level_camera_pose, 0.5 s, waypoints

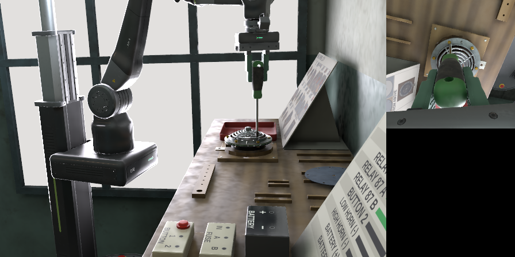R 170 142 1183, -1 100 0, -99 -1 -16, 31. Base. Camera 378, -1 23 97, 100 4 0
R542535546499600500401499484031 B500500500

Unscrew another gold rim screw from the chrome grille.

R543535545500600500440500580021
